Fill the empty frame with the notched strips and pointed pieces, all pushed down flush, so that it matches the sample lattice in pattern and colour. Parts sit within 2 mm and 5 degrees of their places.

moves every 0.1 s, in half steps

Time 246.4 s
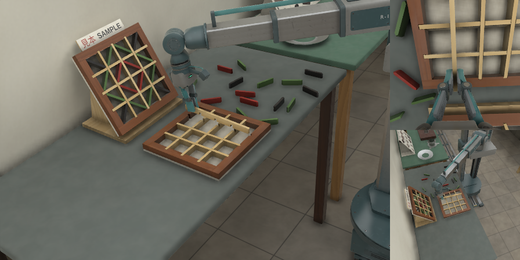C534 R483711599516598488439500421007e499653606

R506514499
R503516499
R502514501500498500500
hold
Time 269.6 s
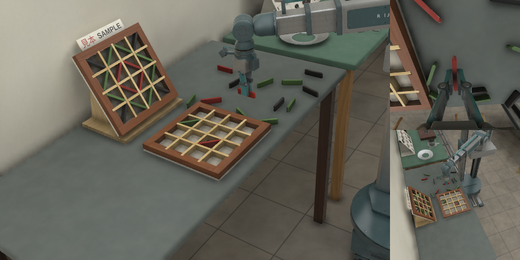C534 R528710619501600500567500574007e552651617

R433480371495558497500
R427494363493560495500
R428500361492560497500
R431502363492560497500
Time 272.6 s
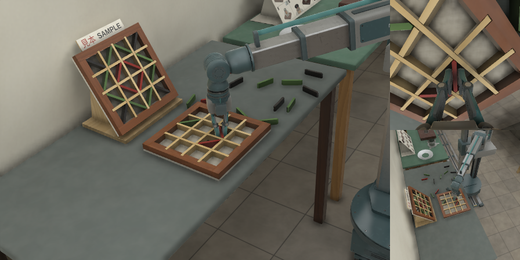C534 R505722574499600500599500514016e529661578

hold
R500488500
R499466497
R506446509500496500500
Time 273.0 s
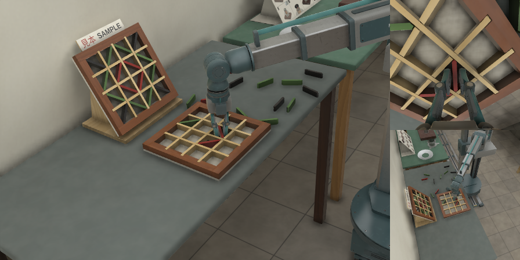C534 R505720574499600500599501514016e529660578

R519436535500490500500
R539448573500480500500
R558468613500472500500
R570492631500466500500
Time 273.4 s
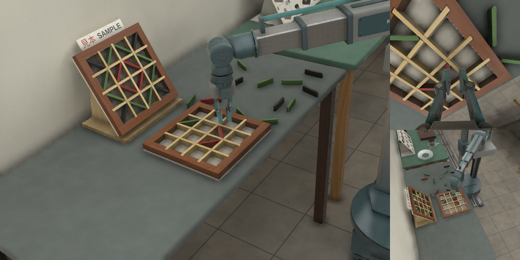C534 R510711583499600500598501522016e535652586

R573508630500466500500
R563520609501472498500
R548526582501480498500
R531526553501488498500
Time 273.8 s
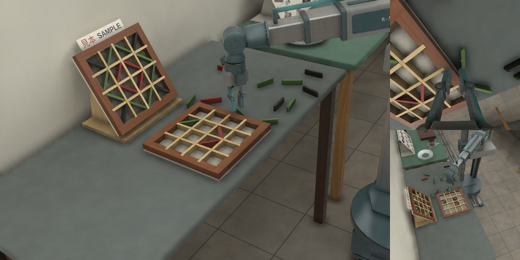C534 R520713602500600500592501538016e545654602

hold
R506508512
hold
hold
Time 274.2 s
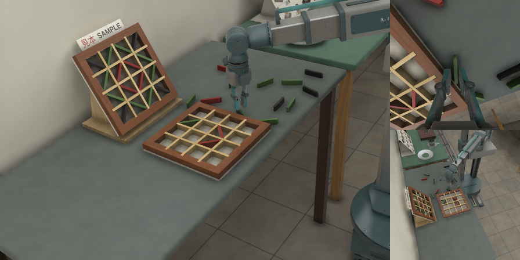C534 R522716606500600500591500541016e547656605

hold
R501512496
R503524492
R502536494
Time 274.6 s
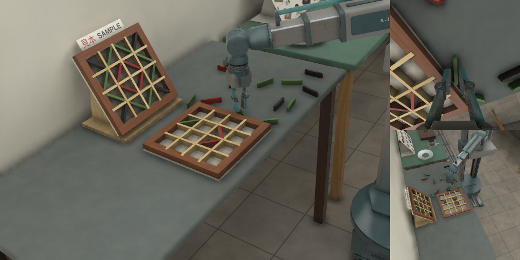C534 R522718605500600500591500540016e547657605

R502540497
R503530499
hold
R500506500
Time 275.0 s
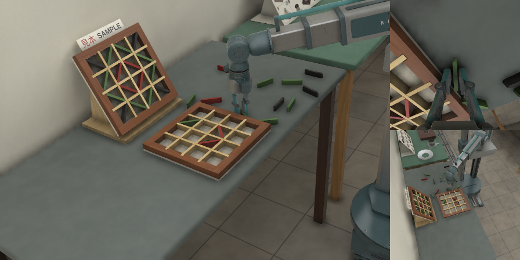C534 R523722605500600500591500540016e547661605

R500502500500500500484
hold
R500500500
hold
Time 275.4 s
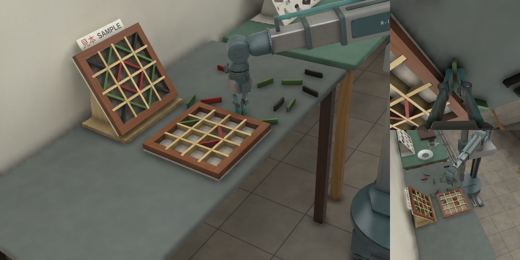C534 R523723605500600500591500540008e547661605

hold
hold
hold
hold
R498484499
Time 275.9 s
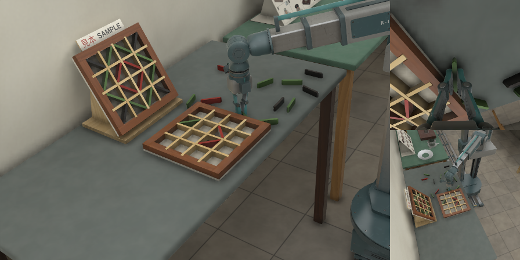C534 R523722605500600500591500540007e547661605

R499466497
R502446497
R503438492
R490440472496512499500
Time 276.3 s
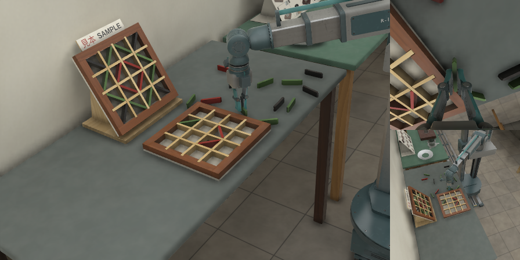C534 R523716604500600500591500540007e548656604

R474452446492524497500
R460476424491536496500
R452502418488540497500
R458522430489534498500
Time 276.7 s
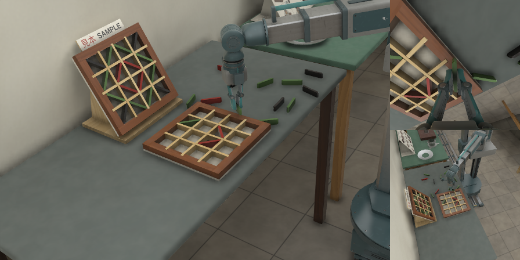C534 R518710594501600496597500525007e542651598

R469530450491526499500
R483524471
hold
hold
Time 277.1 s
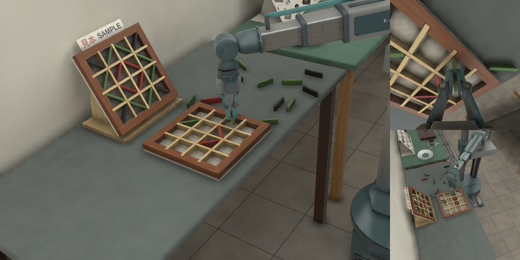C534 R514714588501600492599500514007e538655594

hold
hold
R500506500
R500512500
R500514500
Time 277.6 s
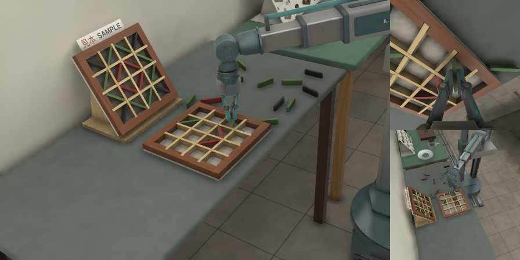C534 R514715588501600492599500514007e538655594

R501510503
R501508503506500502500
R502508501512500501500
R503516499516500501500
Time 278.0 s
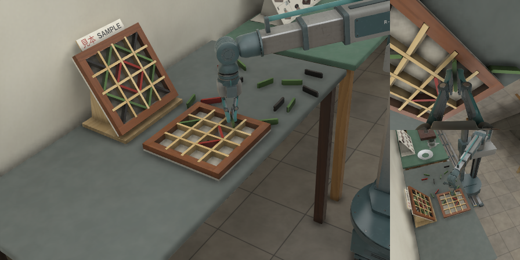C534 R514717588500600495599500514007e538657593

R502524497513502502500
R503528499
R503526499
R503518499
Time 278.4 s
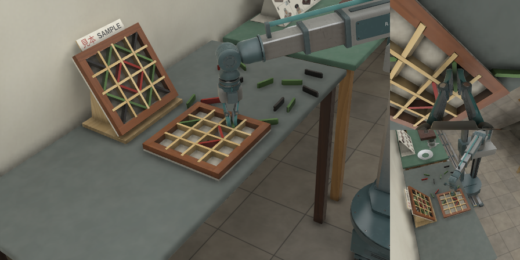C534 R514721587499600500599501513007e539660590

hold
hold
R503508499501500498515
R503508499501500498509
hold
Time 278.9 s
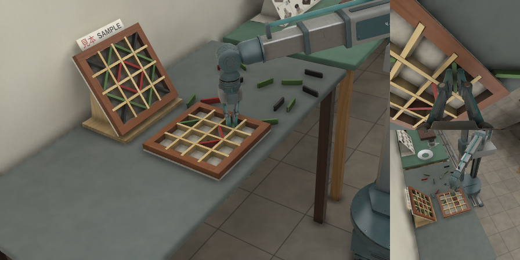C534 R514721587500600500599500513012e539660590

R502506501
R500494500
R499474502
R503452502500502500508
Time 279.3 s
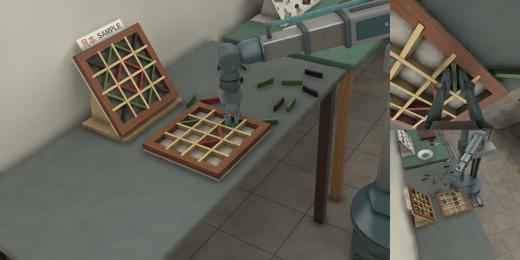C534 R514720587500600500599500513016e539660590

R525436517500514500500
R554436537498530499500
R591452565500546500500
R619470584500558500500
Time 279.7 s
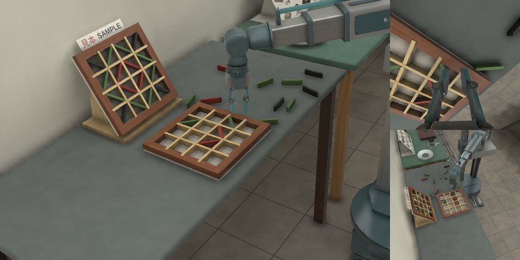C534 R523710594500600500600500497024e546652594

R632488593500564500500
R631496592500566500500
R623506582500562500500
R613516573501556498500
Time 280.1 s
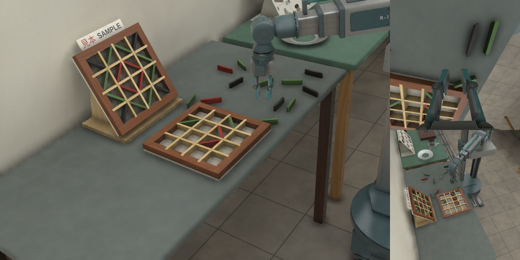C534 R544710608499600500592500462024e567650607

R592524556501546498500
R567530544501534498500
R538522526501522498500
hold
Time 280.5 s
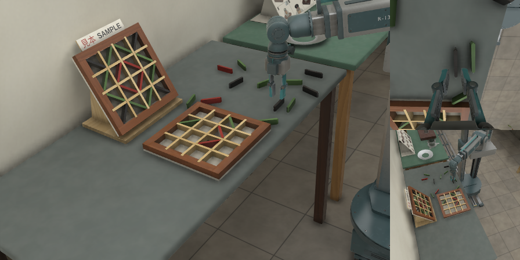C534 R555714615500600500583500445024e579653613

R505506503
hold
hold
hold
R503518502
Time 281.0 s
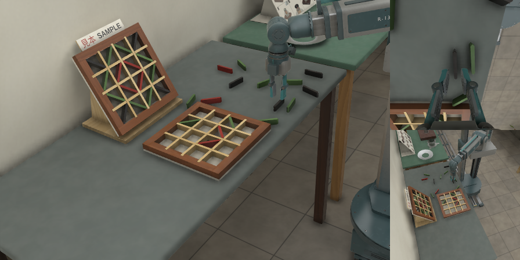C534 R555714615500600500583500444024e580654613

R507534505
R505548506
R502548504
R502534501
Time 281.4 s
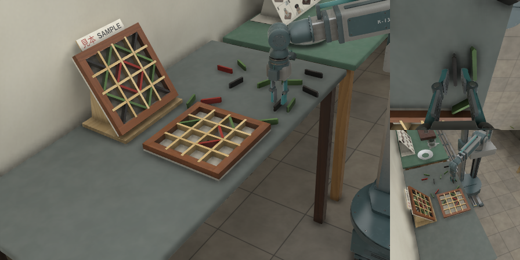C534 R556721616500600500583500444024e580659614

R500518500
hold
R500502500500500500476
hold
